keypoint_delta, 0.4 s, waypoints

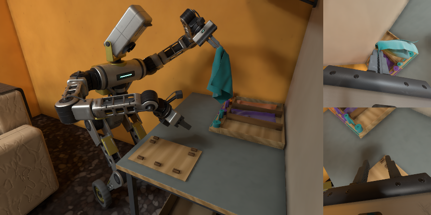R 92 423 711, 66 67 35, 47 0 -88, 42. L 267 154 943, 69 62 -38, -67 74 -1, 2. Base. Camera 1321, 0 44 90, 100 1 0

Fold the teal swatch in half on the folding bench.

R500500500 L453495515490513512485521506 B500500500
